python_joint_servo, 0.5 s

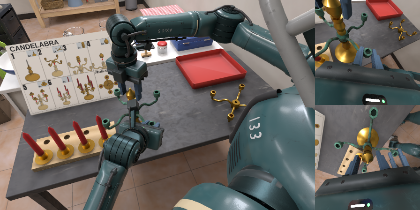R joints 97 5 -86 72 -85 96 -39, 490 31 222, 1 0 -100, -96 -29 -1, 49. L joints 31 46 -43 135 57 -59 5, 385 42 162, 38 -72 -57, -88 -47 0, 23. Torso joints 380. Base. Camera 91 284 635, 52 -48 -71, -70 -72 -3
right.servo_j([1.698, 0.089, -1.508, 1.265, -1.480, 1.678, -0.684])
right.gripper.move(0.049)
left.servo_j([0.549, 0.800, -0.749, 2.363, 0.988, -1.025, 0.093])
left.gripper.move(0.023)
torso.move(0.380)
base.move(0.000, 0.000, 0.000)

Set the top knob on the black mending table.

right.servo_j([1.707, 0.089, -1.521, 1.262, -1.467, 1.666, -0.077])
left.servo_j([0.548, 0.800, -0.748, 2.363, 0.990, -1.024, 0.094])
left.gripper.move(0.000)
